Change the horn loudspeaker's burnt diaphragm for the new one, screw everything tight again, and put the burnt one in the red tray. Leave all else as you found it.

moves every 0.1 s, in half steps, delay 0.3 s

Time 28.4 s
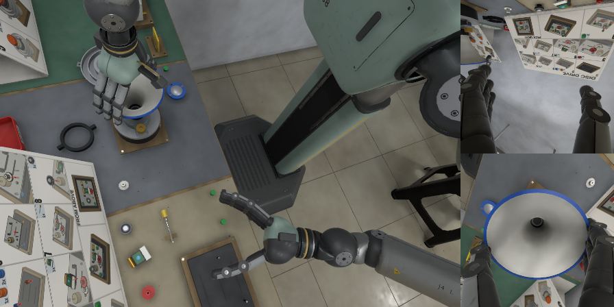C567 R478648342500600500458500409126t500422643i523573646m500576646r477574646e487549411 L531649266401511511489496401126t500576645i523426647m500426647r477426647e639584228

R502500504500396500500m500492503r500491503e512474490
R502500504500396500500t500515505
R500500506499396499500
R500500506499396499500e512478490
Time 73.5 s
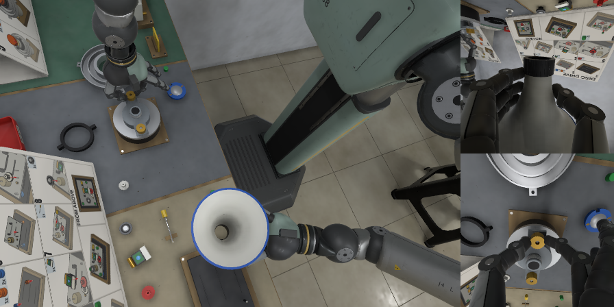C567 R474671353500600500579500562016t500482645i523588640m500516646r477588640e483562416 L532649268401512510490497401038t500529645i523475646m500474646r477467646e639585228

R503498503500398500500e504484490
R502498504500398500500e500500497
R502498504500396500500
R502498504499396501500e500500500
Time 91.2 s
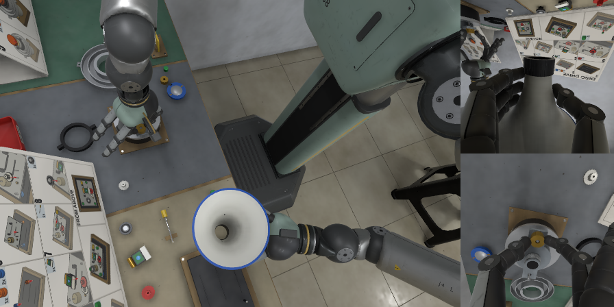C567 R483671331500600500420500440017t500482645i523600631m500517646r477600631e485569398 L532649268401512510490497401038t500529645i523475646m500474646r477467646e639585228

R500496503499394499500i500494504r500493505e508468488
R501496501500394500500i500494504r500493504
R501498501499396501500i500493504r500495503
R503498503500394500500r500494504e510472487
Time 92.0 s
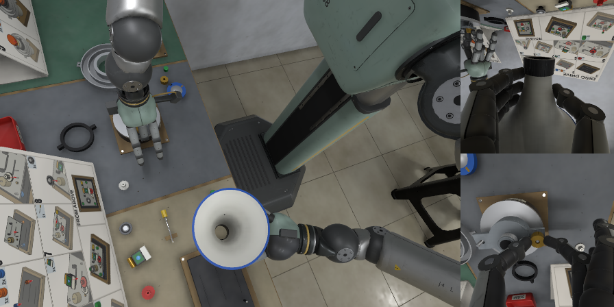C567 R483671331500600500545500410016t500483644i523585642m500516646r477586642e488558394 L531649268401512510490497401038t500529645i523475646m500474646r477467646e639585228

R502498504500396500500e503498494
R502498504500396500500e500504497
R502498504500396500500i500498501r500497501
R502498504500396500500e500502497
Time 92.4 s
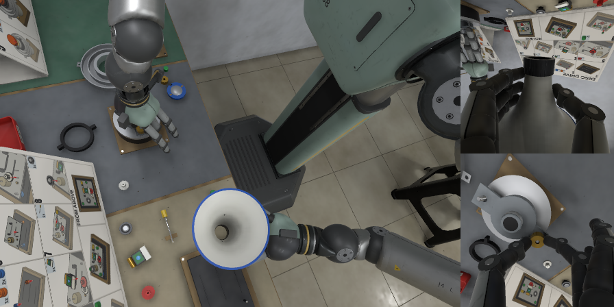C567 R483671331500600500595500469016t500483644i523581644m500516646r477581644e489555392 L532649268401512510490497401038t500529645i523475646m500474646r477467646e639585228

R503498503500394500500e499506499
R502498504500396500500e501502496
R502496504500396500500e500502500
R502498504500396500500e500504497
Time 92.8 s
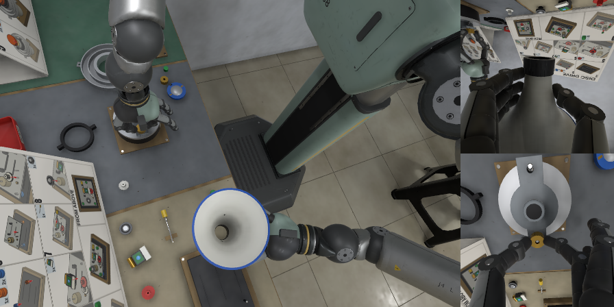C567 R483671331500600500589500545016t500483644i523579645m500516646r477579644e490555392 L532649268401512510490497401038t500529645i523475646m500474646r477467646e639585228

R500498503500402500500t500508497m500488496e500504497
R502498504500438500500t500503499m500496499
Rt500499500m500501500
hold
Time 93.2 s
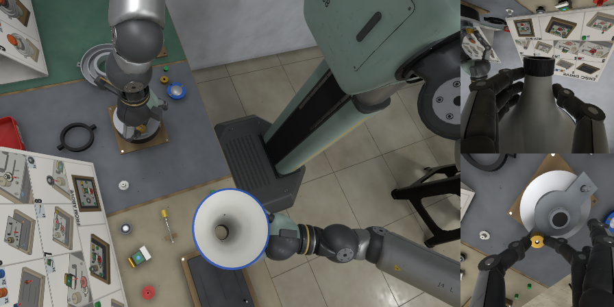C567 R483671331500600501532499595016t500482645i523579645m500516646r477579645e489555392 L532649268401512510490497401038t500529645i523475646m500474646r477467646e639585228

Rm500501500
Rt500499500m500501500
Rt500497500m500503500
Rt500497500m500503500
R500498503t500497500
Ri500506497r500506497
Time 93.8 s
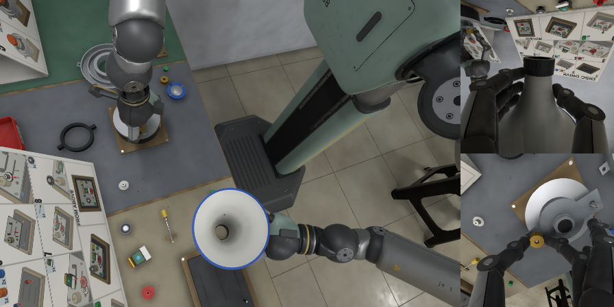C567 R483671331500600501516499599020t500480645i523579645m500518646r477579645e490555392 L532649268401512510490497401038t500529645i523475646m500474646r477467646e639585228

R501498501499520501500i500514492m500501500r500513493
R501498501499560501500t500499500i500517489m500502500r500514492
R501500501500592500500i500516489r500513491
R500500503500604500500i500511492r500512491
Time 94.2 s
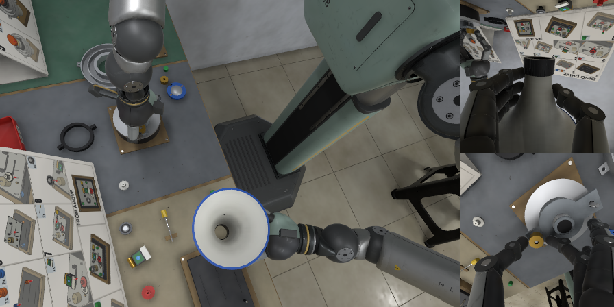C567 R483671331500600501516499599026t500477645i523580645m500520646r477579644e489555392 L531649268401512510490497401038t500529645i523475646m500474646r477467646e639585228

R501498501500606500500i500507495r500509493
R503498500500604500500
R503498503500604500500i500501499r500503498e494524506 Lm500508498r500505500
R503498503500604500500i500502498
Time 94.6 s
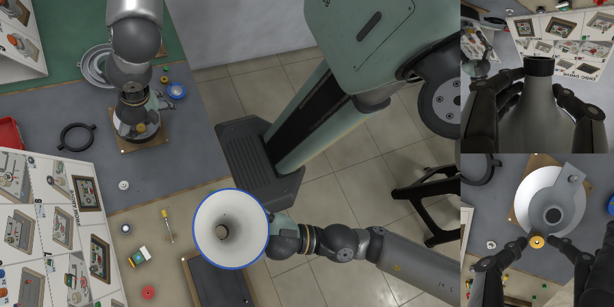C567 R483671331500600501568500573028t500476645i523599632m500522646r477596634e487560395 L532649268401512510490497401038t500529645i523475646m500474646r477467646e639585228

R501498501499606501500r500501499
R500500503500606500500
R500500503500606500500i500503497e497516503
R501500501500606500500r500503497e501502496
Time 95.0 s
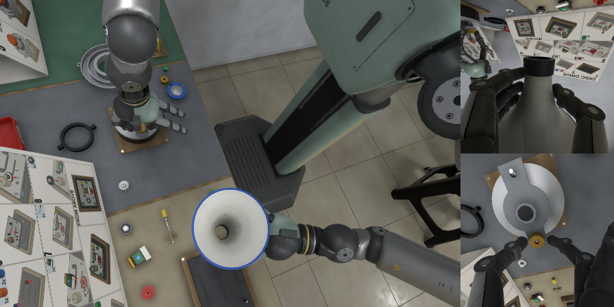C567 R483671330500600500600500505028t500476645i523600631m500522646r477603629e486566397 L532649268401512510490497401038t500529645i523475646m500474646r477467646e639585228

R501498501500604500500r500503498e501496496
R503498503500604500500e501502496
R503496503500604500500e499506501
R502498504500606500500e500500500
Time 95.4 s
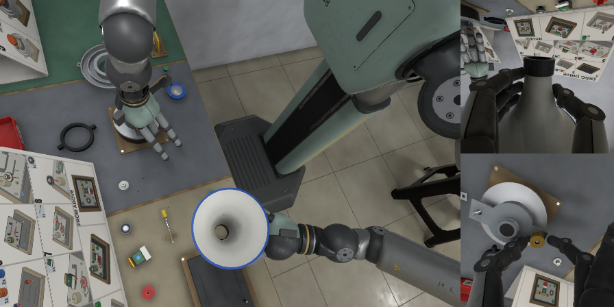C567 R483671330500600500574500432028t500476645i523601631m500522646r477600632e485570398 L531649268401512510490497401038t500529645i523475646m500474646r477467646e639585228

R500498503500604500500e501500496
R501498501500606500500e501500496
R501498501500606500500t500503500i500502498m500498500
R501498501500604500500t500505500m500496500e499510501
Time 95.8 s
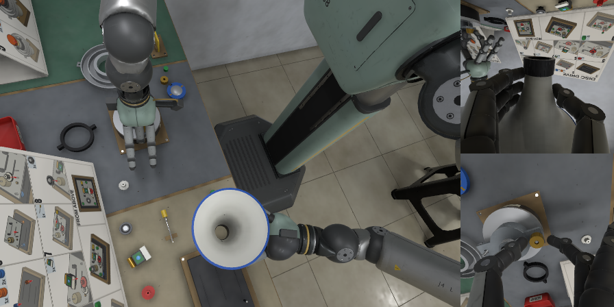C567 R483671331500600500505500400028t500476645i523601631m500522646r477602629e485570398 L532649268401512510490497401038t500529645i523475646m500474646r477467646e639585228

R502498504500586500500t500505500e500496500
R502498504499542501500t500505500m500496500
Rt500505500m500496500
Rt500502500m500496500
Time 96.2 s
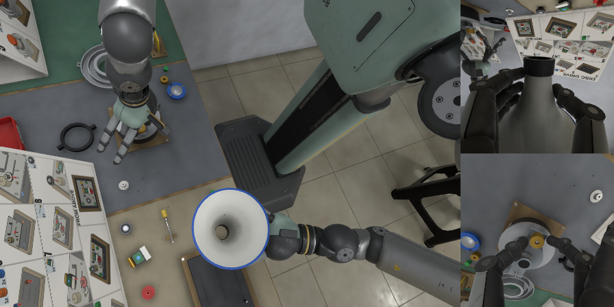C567 R483671330500600500432500427025t500478645i523600632m500521646r477602629e485571399 L532649268401512510490497401038t500529645i523475646m500474646r477467646e639585228

R501498501500500500500t500502499m500497499
Rt500507497i500500499m500490496r500496503
Rt500511495i500497503m500484493r500494505
R500500503500480500500t500512495i500494504m500484493r500494505
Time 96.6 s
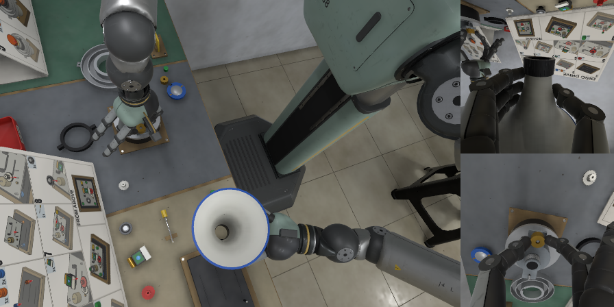C567 R483671331500600500419500441018t500482645i523600632m500518647r477602629e485570399 L532649268401512510490497401038t500529645i523475646m500474646r477467646e639585228

R500498503500438500500i500494504m500484494r500494505e504482490
R501498501500406500500i500494504r500494505
R501498501500396500500i500493504r500493505
R500498503500394500500i500493504r500493504e508470486
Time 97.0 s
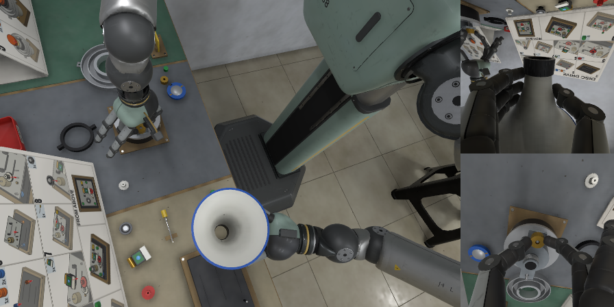C567 R483671331500600500427500432016t500483644i523594636m500516646r477597634e485570399 L531649268401512510490497401038t500529645i523475646m500474646r477467646e639585228

R501500501500394500500i500493504r500494504
R501498501500396500500i500493504r500494504
R501498501499394499500i500493504r500493504e511472483
R501498501499394499500r500497502
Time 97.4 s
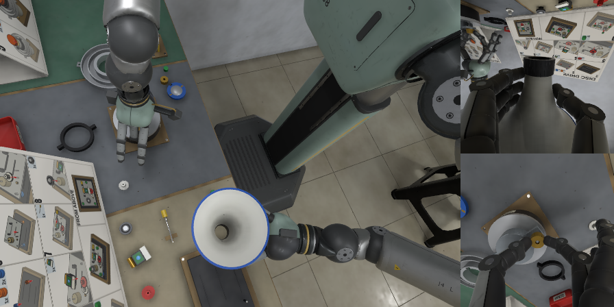C567 R483671331500600500495500400015t500483644i523586641m500516646r477588640e486564396 L531649268401512510490497401038t500529645i523475646m500474646r477467646e639585228

R501498501500396500500
R501498501500396500500r500499500
R501498501500394500500i500499500r500500499e507486490
R501498501500396500500e501500496
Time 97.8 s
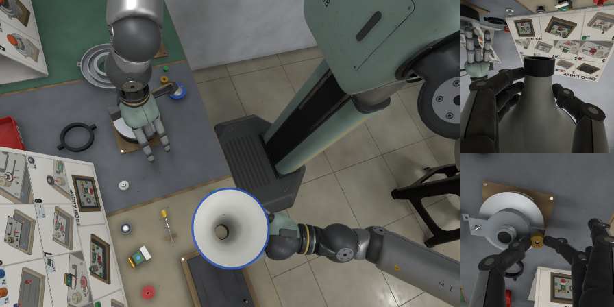C567 R483671331500600500567500426015t500483644i523579645m500516646r477583643e488558394 L531649268401512510490497401038t500529645i523475646m500474646r477467646e639585228

R501498501500396500500i500499500r500497501
R503498503500396500500r500495502e500502500
R501498501499394501500e499504501
R501498501499394499500e500504497
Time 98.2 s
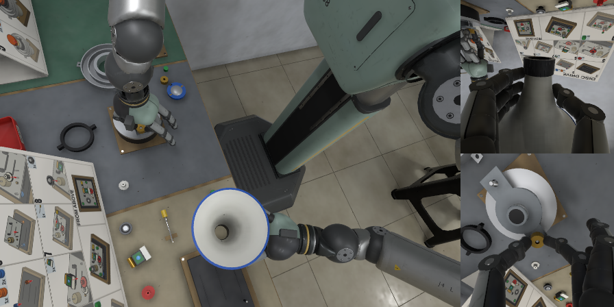C567 R483671331500600501600500494015t500483644i523578645m500516646r477583643e490555392 L531649268401512510490497401038t500529645i523475646m500474646r477467646e639585228

R504498501500394500500e500504497
R504498501500396500500
R503498503500394500500e500502497
R503498503500414500500t500506498m500491497
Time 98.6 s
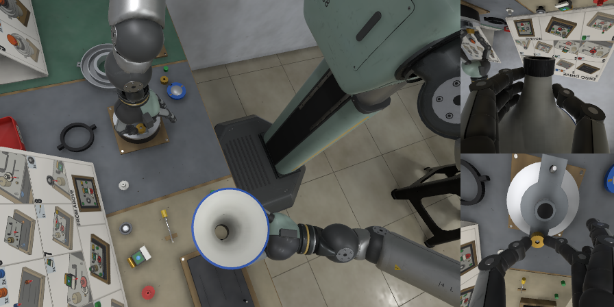C567 R483671331500600500574499567015t500483644i523577645m500516646r477578645e490554392 L532649268401512510490497401038t500529645i523475646m500474646r477467646e639585228

R503500503499456499500t500501500m500499500
Rt500499500m500501500
hold
R503500503500522500500t500499500
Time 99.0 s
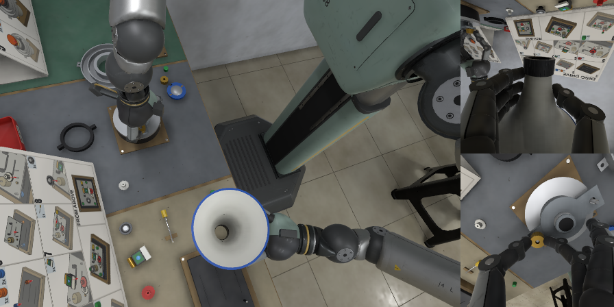C567 R483671330500600501517499599016t500483644i523577645m500517646r477578645e490554391 L531649268401512510490497401038t500529645i523475646m500474646r477467646e639585228

R501498501500562500500t500499500m500501500
R500498503500594500500t500496500m500504500
R500498503499604501500
R500498503501604501500i500505498r500505498
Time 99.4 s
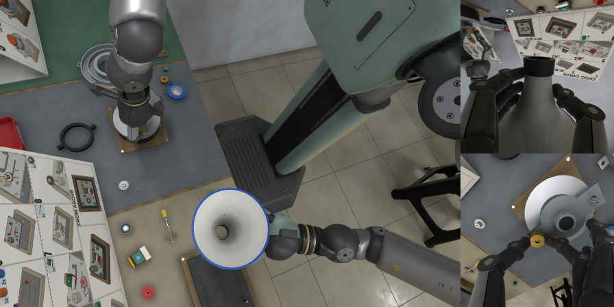C567 R483671330500600500527500596019t500481645i523577645m500518646r477578645e490555391 L532649268401512510490497401038t500529645i523475646m500474646r477467646e639585228

R501498501500606500500t500498500i500513493r500514492
R501498501500604500500t500498500i500514492r500517491
R502500504500604500500i500513492r500516490e494528506
R502500504500604500500i500512491r500511492
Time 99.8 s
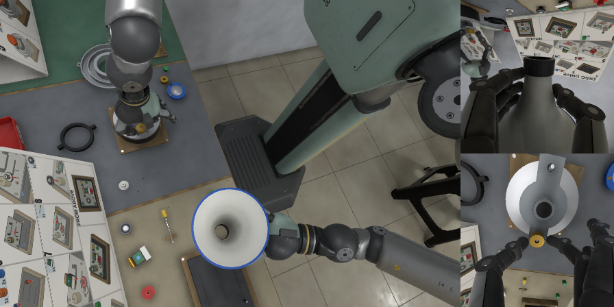C567 R483671330500600500586500550026t500478645i523580644m500522646r477581644e487561395 L531649268401512510490497401038t500529645i523475646m500474646r477467646e639585228

R502498504500606500500i500510492r500507494
R501498501500604500500i500508494m500501500e497520503
R501498501500604500500i500504497r500504496e501502496
R501498501500604500500i500502499
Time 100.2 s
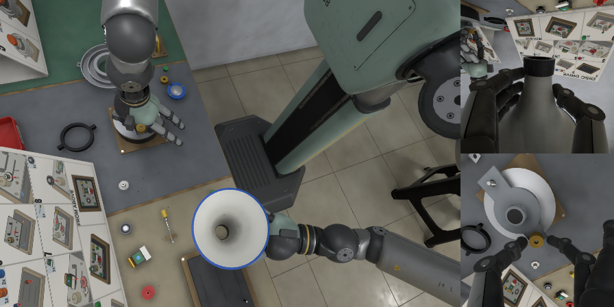C567 R483671330500600500597500474028t500476645i523596634m500522646r477599632e485567398 L532649268401512510490497401038t500529645i523475646m500474646r477467646e639585228

R503498503500604500500e501502496
R500500503500604500500r500502498e501498496
R500498503500604500500e501494496
R503500503500604500500e501502496
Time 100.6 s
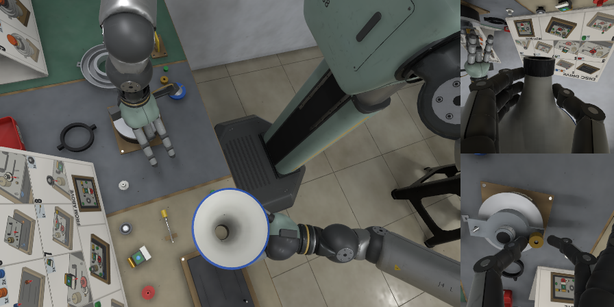C567 R483671330500600500551500414029t500476645i523602629m500523646r477599632e485571398 L532649268401512510490497401038t500529645i523475646m500474646r477467646e639585228

R501498501500606500500e501496496
R502498504500604500500t500503500m500498500r500505496
R502496504500606500500t500505500m500496500e497514506
R502500504500586500500m500496500
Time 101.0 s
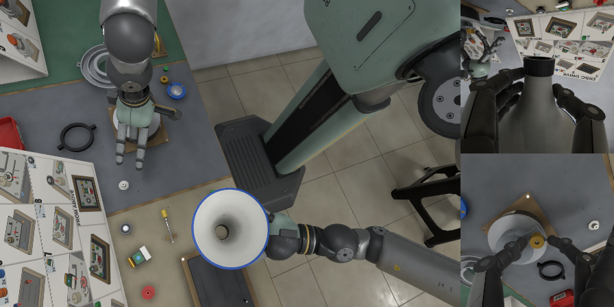C567 R483671330500600500475500403029t500476645i523603629m500523646r477598633e485570398 L532649268401512510490497401038t500529645i523475646m500474646r477467646e639585228

R502498504500544500500t500505500m500496500
R501498501t500505500m500496500
Rt500505500m500495500
Rt500501500m500499500
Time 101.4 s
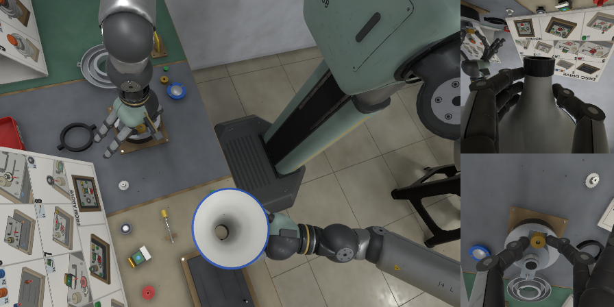C567 R483671331500600500420500440022t500480645i523603629m500519646r477601631e485572399 L531649268401512510490497401038t500529645i523475646m500474646r477467646e639585228

R502498504500480500500t500504498i500499501m500493497r500500499
R500498503500438500500t500508496i500496504m500486494r500497503
R500500503499406501500t500511495i500494505m500482492r500494505
R500498503499396501500i500493506m500483493r500493505e505472489
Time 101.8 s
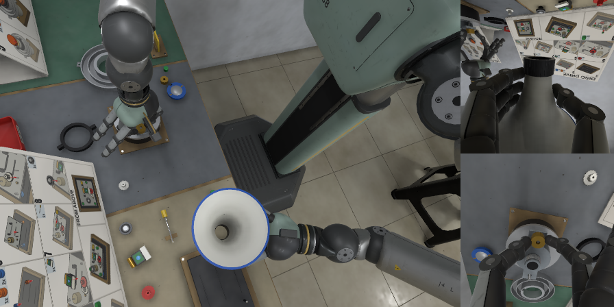C567 R483671331500600500420500440018t500482645i523603629m500519647r477601630e485572399 L532649268401512510490497401038t500529645i523475646m500474646r477467646e639585228

R500498503500394500500t500511496i500494505r500493505
R501498501500396500500i500494505r500493505
R501498501500394500500i500494504r500493504e508470486
R501498501500394500500i500495503m500484494r500493504
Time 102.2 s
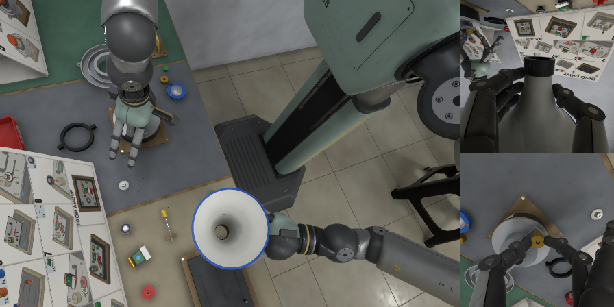C567 R483671331500600500475500403016t500483644i523597634m500517646r477594636e485568398 L532649268401512510490497401038t500529645i523475646m500474646r477467646e639585228

R501498501500394500500
R501498501500396500500i500495503r500494503e511472483
R501498501500396500500i500494504
R501498501500396500500i500494503r500495502
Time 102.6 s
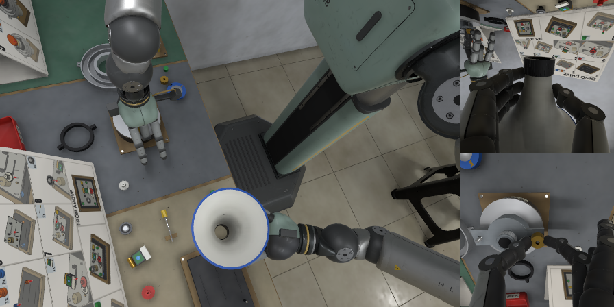C567 R483671331500600500551500414015t500483644i523589640m500516646r477586641e487562395 L531649268401512510490497401038t500529645i523475646m500474646r477467646e639585228

R503498503499394499500i500497502r500496502
R504498501499394499500e507490490
R504498501500394500500i500498501e501502496
R504498501500396500500i500500499e500504497
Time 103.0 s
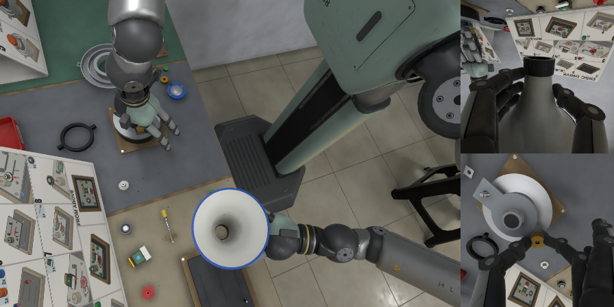C567 R483671331500600500597500475015t500483644i523583643m500516646r477580644e489556392 L532649268401512510490497401038t500529645i523475646m500474646r477467646e639585228

R503498503500396500500e500502497
R503498503500394500500i500499500e500504497
R503498503500394500500i500496502e501502496
R503498503500394500500e500504497
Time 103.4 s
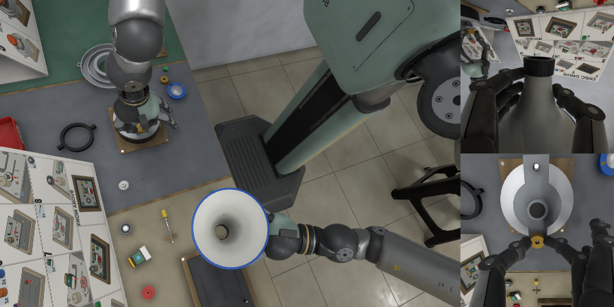C567 R483671331500600500586500551015t500483645i523582644m500516646r477578645e490555392 L531649268401512510490497401038t500529645i523475646m500474646r477467646e639585228

R503498503500414500500t500507498i500498501m500491497
R503500503500456500500t500501500i500502499m500499500
Rt500499500i500503498m500501500
R503498503500502500500
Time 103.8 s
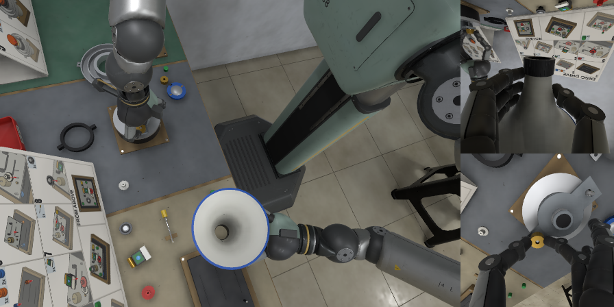C567 R483671330500600500526500597015t500483645i523579645m500516646r477578645e490555392 L532649268401512510490497401038t500529645i523475646m500474646r477467646e639585228

R503498503500522500500t500499500
R503500503500562500500t500499500m500501500
R500500503500594500500t500496500m500504500
R500500503499604501500t500495500
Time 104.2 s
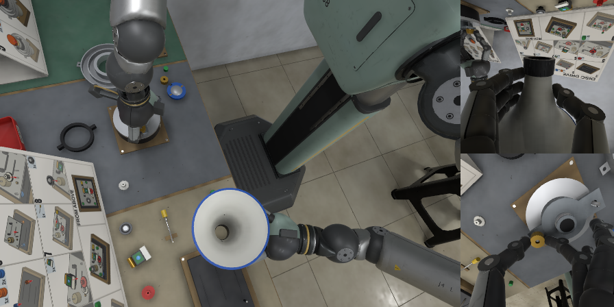C567 R483671330500600501517499599019t500481645i523582643m500518646r477578645e490554391 L532649268401512510490497401038t500529645i523475646m500474646r477467646e639585228

R500498503499604501500t500496500i500502500m500502500r500502499
R502498504500604500500i500509495m500501500r500513493
R500498503500604500500i500513492r500518489
R500498503500606500500i500513491m500501500r500518488e494526506
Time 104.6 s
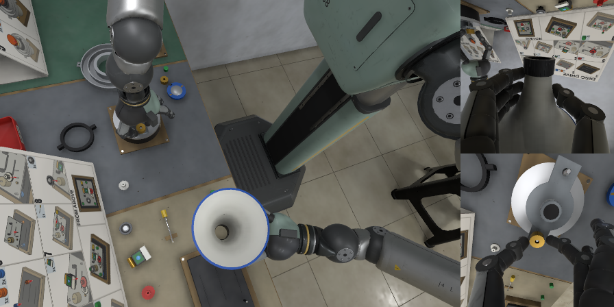C567 R483671331500600500575500566026t500478645i523582643m500521646r477578645e488560394 L531649268401512510490497401038t500529645i523475646m500474646r477467646e639585228

R500498503500606500500i500511492r500513491
R502498504500604500500i500508494r500508494
R503500503500604500500i500505496e497520503
R501500501500604500500r500502498e500506497
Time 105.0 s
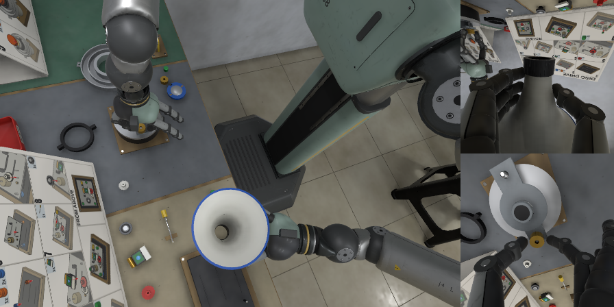C567 R483671331500600500600500493028t500476645i523596635m500522646r477596634e486566397 L531649268401512510490497401038t500529645i523475646m500474646r477467646e639585228

R500498500500602500500i500501499e500506497
R501498501500604500500e501500496
R503498503500606500500r500503497e500500500
R503498503500604500500e500498500
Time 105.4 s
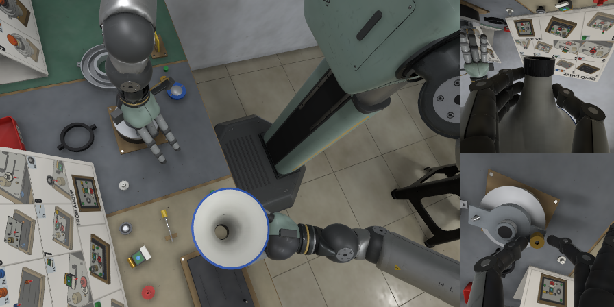C567 R483671331500600500567500425028t500476645i523601631m500522646r477601630e485570398 L531649268401512510490497401038t500529645i523475646m500474646r477467646e639585228

R500498503500604500500i500502498e501502496
R500498503500604500500e501496496
R501498501500606500500t500503500m500497500r500502498
R501498501499604501500t500505500m500496500e497516506
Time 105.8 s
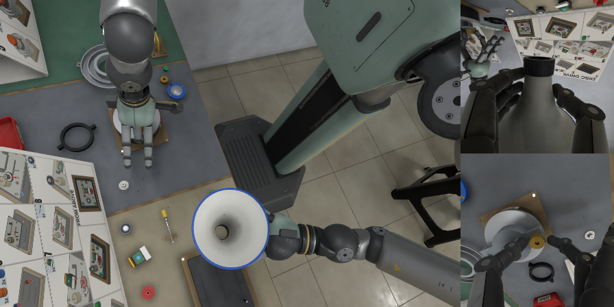C567 R483671331500600500495500400028t500476645i523601631m500522646r477600631e485570398 L532649268401512510490497401038t500529645i523475646m500474646r477467646e639585228

R502500504499584501500t500505500i500502498m500496500
R502498504500542500500t500505500m500496500
Rt500505500m500496500
R500500503500502500500t500503500m500495500
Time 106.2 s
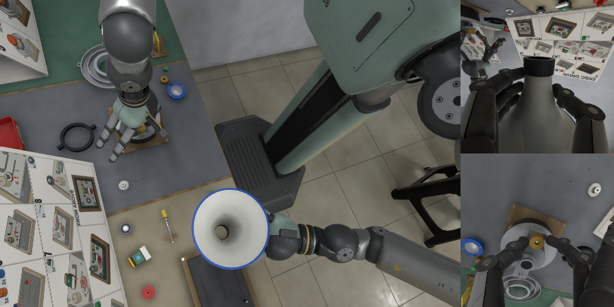C567 R483671330500600500427500432023t500479645i523601631m500520646r477600632e485571399 L532649268401512510490497401038t500529645i523475646m500474646r477467646e639585228

Rt500503498i500502498m500495498
Rt500508497i500499500m500489496r500499500
R502498504500480500500t500512495i500496503m500483492r500496503
R503498503500438500500i500494505r500494505
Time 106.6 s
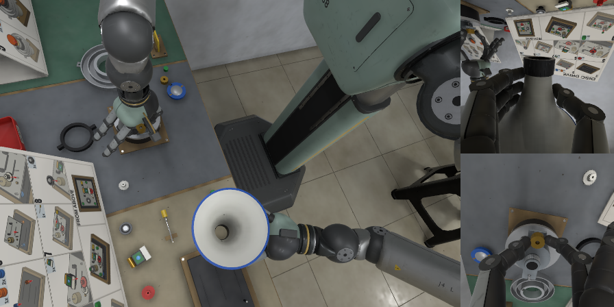C567 R483671331500600500419500441018t500482645i523600632m500517647r477600632e485573399 L532649268401512510490497401038t500529645i523475646m500474646r477467646e639585228

R503498503500406500500i500495503m500483493r500495503e504474490
R501496501500396500500i500497502r500497502
R501498501500396500500i500498502
R501498501500394500500t500512496i500494504r500494503e507472487
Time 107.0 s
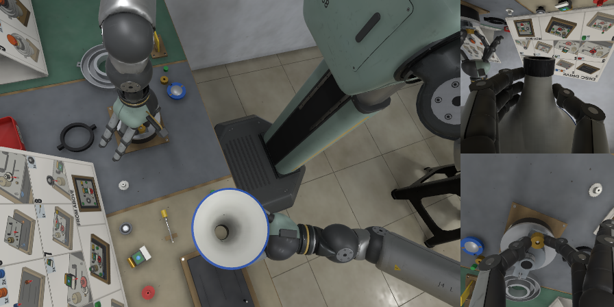C567 R483671331500600500440500420015t500483645i523593637m500516646r477593638e485572399 L531649268401512510490497401038t500529645i523475646m500474646r477467646e639585228

R501498501500394500500i500496503r500495503
R501498501500396500500i500499500r500495503
R501498501499396499500r500494503e510470487
R503498503499396499500
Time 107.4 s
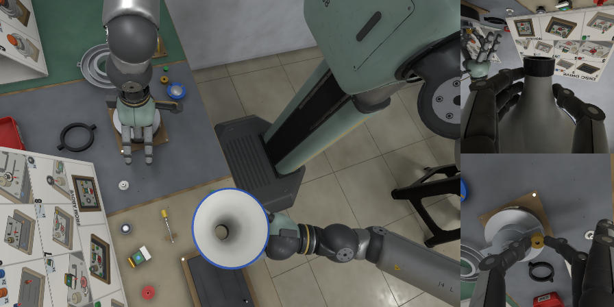C567 R483671331500600500515500401015t500483645i523587641m500516646r477587641e486565397 L531649268401512510490497401038t500529645i523475646m500474646r477467646e639585228

R503498503500394500500
R503498503500394500500t500512495r500497501
R503496503500394500500r500497501
R503498503500396500500e505488491
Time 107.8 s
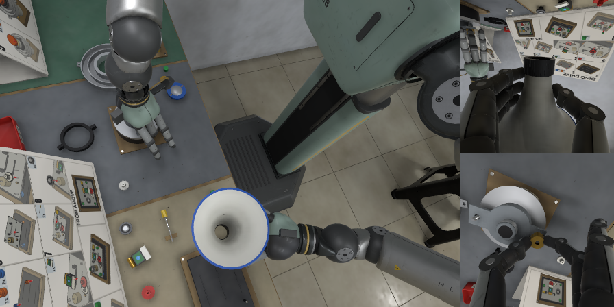C567 R483671331500600500580500440015t500483645i523584643m500516646r477581644e488559394 L531649268401512510490497401038t500529645i523475646m500474646r477467646e639585228

R503498503500394500500e500502497
R503498503499396499500e500504497
R503498503500396500500e501502496
R503498503500396500500e500504497
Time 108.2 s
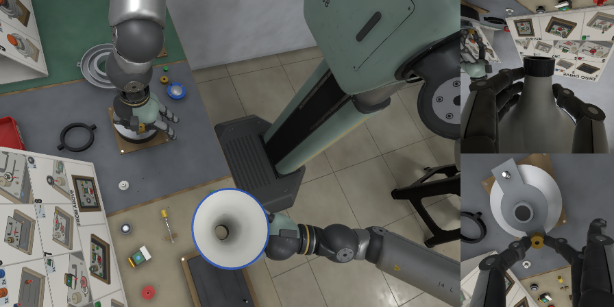C567 R483671331500600501599500515015t500483645i523584643m500516646r477578645e490555392 L531649268401512510490497401038t500529645i523475646m500474646r477467646e639585228

R503498503500394500500e500502497
R503498503500394500500e500504497
R503498503500416500500t500507498i500503498m500491497
R503498503500458500500t500501500i500501500m500499500
